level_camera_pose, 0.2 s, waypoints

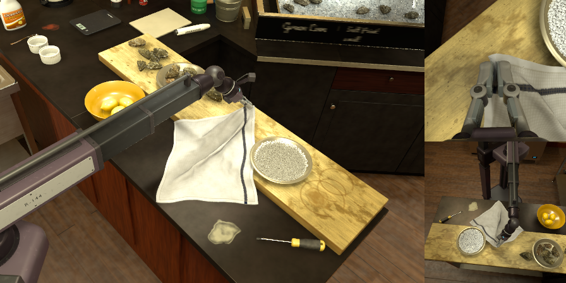R 201 977 1134, 72 69 8, 11 0 -99, 3. Camera 1093, 5 72 69, 100 -6 0
R550744533572569508511500401003

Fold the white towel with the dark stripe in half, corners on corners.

R550744533572569507510500401005
